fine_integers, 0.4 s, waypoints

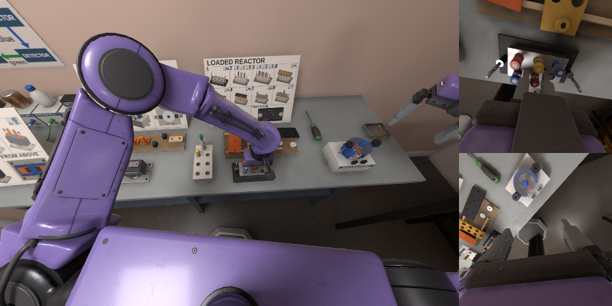R 424 -453 311, 0 0 -100, -50 -87 0, 94. L 394 -69 60, 0 0 -100, 15 -99 0, 25. Base. Head 5 59. Camera 118 6 621, 52 5 -85, 9 -100 0
42429,-45255,31100,-30349,8080,46,9400,39387,-6946,6031,-31303,-2385,0,2505,0,0,0,878,10229

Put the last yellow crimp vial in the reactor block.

42421,-45253,31105,-30350,8081,44,9400,39746,-5482,14192,-31301,-2381,4,2505,0,-2,-2,875,10224
